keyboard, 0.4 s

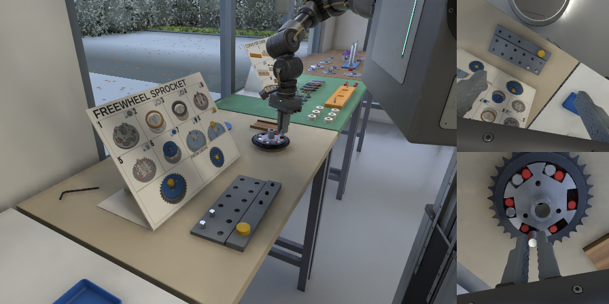R 191 416 997, 0 100 0, -58 0 82, 12. L 91 13 565, 0 100 0, -19 0 -98, 110. Base. Camera 1358, 0 45 89, 100 0 0

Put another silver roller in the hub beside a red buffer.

R> f15 s1 x12
